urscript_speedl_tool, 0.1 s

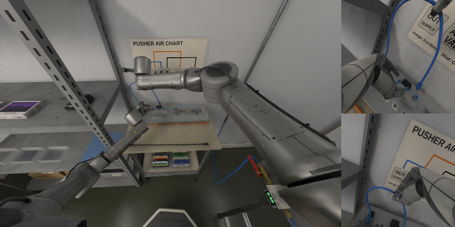R -185 371 675, -22 94 25, 2 -25 97, 0, tips 17 43 135, 18 56 136, 7 49 67, -11 46 60. L -145 560 639, 67 47 58, 71 -16 -68, 23, tips 14 -24 134, 17 -78 135, 6 -47 80, -11 -44 71. Base. Head 3 44. Camera 667, 0 70 72, 100 0 0

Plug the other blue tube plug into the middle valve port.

speedl(in_tool([-0.018, 0.003, -0.007, 0.04, 0.36, 0.04]), a=5) # right
rq_move(255) # right
set_thumb([0.000, 0.000, 0.000]) # right
set_index([0.000, 0.000, 0.000]) # right
set_middle([0.000, 0.000, 0.000]) # right
set_ring([0.000, 0.000, 0.000]) # right
speedl(in_tool([0.000, 0.000, 0.000, 0.00, 0.00, 0.00]), a=5) # left
rq_move(199) # left
set_thumb([0.000, 0.000, 0.000]) # left
set_index([0.000, 0.000, 0.000]) # left
set_middle([0.000, 0.000, 0.000]) # left
set_ring([0.000, 0.000, 0.000]) # left
set_base([0.000, 0.000, 0.00])
set_head([0.00, 0.00])
